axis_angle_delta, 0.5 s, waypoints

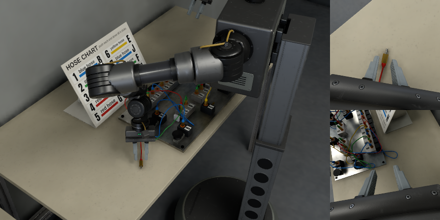R 384 -440 244, 20 54 -82, 94 -35 0, 40. L 334 328 39, -14 32 -94, 92 40 0, 28. Base. Camera -114 1291 1232, 26 -70 -67, -93 -36 1

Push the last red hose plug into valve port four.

right position: 0.0 0.0 0.0
left position: -0.2 0.6 -2.2; rotation: -0.34 -0.06 0.94 0.4
base: 0.0 0.0 0.0
